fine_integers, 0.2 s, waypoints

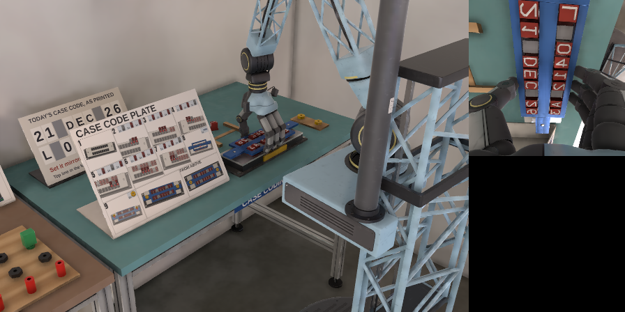R 516 -2 61, -2 -4 -100, -99 -12 2, 99, tips 0 -66 176, 30 56 178, 0 56 178, -30 56 178. Base. Camera -608 1047 830, 67 -56 -48, -64 -77 0
51577,-206,6096,23217,-20572,183,9863,0,-6571,17571,3035,5642,17817,0,5622,17824,-3034,5589,17793,0,0,0

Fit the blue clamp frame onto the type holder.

51591,-170,5232,23332,-20536,175,8339,0,-4808,17586,3034,4593,17793,0,4657,17808,-3034,4619,17786,-63,-9,0
